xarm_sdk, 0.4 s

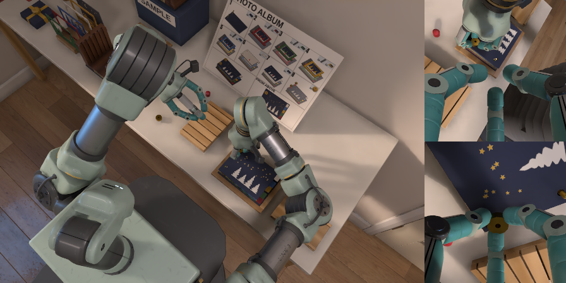R 471 21 858, 0 0 -100, -58 81 0, 15, tips 0 -13 146, 15 9 146, -14 8 146. L 408 140 1035, 17 -73 -67, -38 -67 63, 19, tips 0 18 147, 15 -9 147, -15 -9 147. Base. Camera 84 -161 1802, 33 26 -91, 65 -76 2
right.set_servo_cartesian([471.2, 20.8, 858.1, 179.9, 0.2, -144.3])
right.set_gripper_position(91)
right.move_thumb(0.0, -13.4, 146.0)
right.move_index(14.8, 9.1, 145.7)
right.move_middle(-13.6, 8.4, 146.1)
left.set_servo_cartesian([408.2, 139.7, 1035.1, 136.5, -23.2, -9.3])
left.set_gripper_position(116)
left.move_thumb(0.0, 17.7, 146.8)
left.move_index(15.4, -8.8, 146.6)
left.move_middle(-15.3, -8.7, 146.7)
base.move(0.0, 0.0, 0.0)

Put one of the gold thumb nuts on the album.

right.set_servo_cartesian([469.0, 19.7, 857.7, 179.9, 0.2, -189.9])
right.set_gripper_position(1)
right.move_thumb(1.0, -5.8, 142.7)
right.move_index(0.0, 1.3, 137.6)
right.move_middle(-1.9, 3.0, 140.7)
left.set_servo_cartesian([408.3, 139.6, 1035.0, 136.6, -23.2, -9.3])
left.set_gripper_position(118)
left.move_thumb(0.0, 17.8, 146.9)
left.move_index(15.6, -9.0, 146.8)
left.move_middle(-15.6, -9.0, 146.8)
base.move(0.0, -0.1, 0.0)
